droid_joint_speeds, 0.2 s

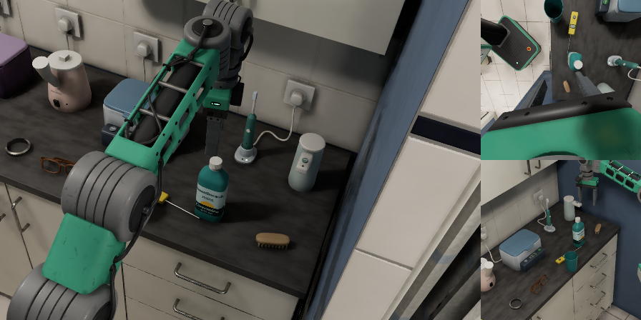R joints -43 39 -2 47 0 98 73, 484 396 327, -1 -1 -100, 51 86 -1, 70. Torso joints 542. Camera 144 -296 1026, 36 61 -70, 91 -41 11

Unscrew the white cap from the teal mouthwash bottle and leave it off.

[-0.04, 0.78, -0.12, -0.70, 0.01, 0.06, 0.37, 0.43, 0.000]
